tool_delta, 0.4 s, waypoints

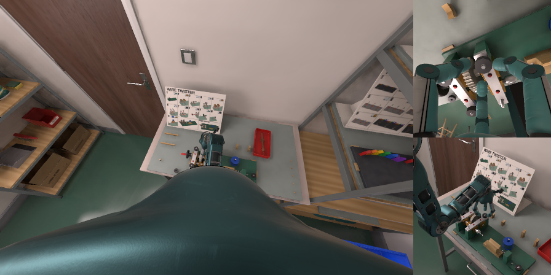R 8 781 362, 0 100 0, 43 0 -90, 39, tips 0 -28 152, 24 14 152, -24 14 152. Base. Camera 919, 0 87 50, 100 0 0

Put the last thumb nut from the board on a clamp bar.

R430500493499500448500t500500500i500500500m500500500 B500500500
